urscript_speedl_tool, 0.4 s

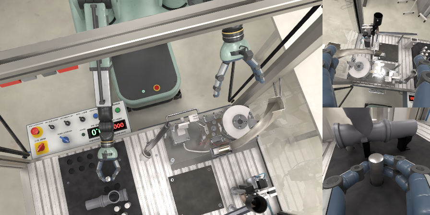R -224 1444 13, 4 29 -96, -100 -2 -5, 18, tips 0 -18 145, 12 17 146, -12 17 146. L 251 877 287, 23 66 -71, -94 -5 -35, 126, tips 0 75 145, 12 -74 147, -12 -74 147. Camera 2298, 2 97 24, 100 -2 0

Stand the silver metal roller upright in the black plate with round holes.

speedl(in_tool([0.000, 0.000, 0.000, 0.00, 0.00, 0.00]), a=5) # right
rq_move(209) # right
set_thumb([0.000, -0.045, 0.014]) # right
set_index([0.000, 0.040, 0.012]) # right
set_middle([0.000, 0.040, 0.012]) # right
speedl(in_tool([0.000, 0.000, 0.000, 0.00, 0.00, 0.00]), a=5) # left
rq_move(0) # left
set_thumb([0.000, 0.000, 0.000]) # left
set_index([0.000, 0.000, 0.000]) # left
set_middle([0.000, 0.000, 0.000]) # left
